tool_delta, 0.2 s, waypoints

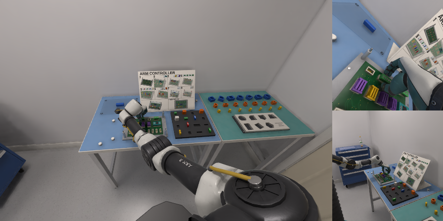R -153 646 621, 13 99 4, -10 -2 99, 26, tips 15 26 124, 23 67 126, 6 68 125, -10 40 65, -21 40 59. Base. Head -36 40. Camera 687, 2 68 74, 100 -3 0

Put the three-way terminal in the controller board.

R500500499500500500499t500500500i500501500m500500500r500500500l500500500 B500500500
